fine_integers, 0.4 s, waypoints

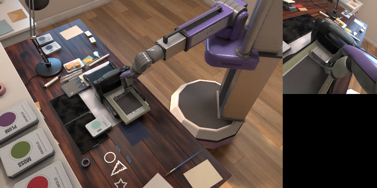R 551 430 89, -6 30 -95, 81 -54 -22, 0, tips 15 41 122, 20 53 120, 3 50 123, -12 48 119, -28 50 106. Camera 339 1228 1084, 10 -61 -78, -99 -16 -1
55097,43043,8882,-25192,-13050,-1268,0,1535,4095,12185,2042,5284,12047,338,5036,12312,-1248,4784,11926,-2786,4965,10597

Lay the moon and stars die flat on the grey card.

55013,43120,8770,-25200,-13055,-1277,0,1435,5395,11685,2042,4684,11847,428,4422,12011,-1249,4782,11926,-2781,4969,10597
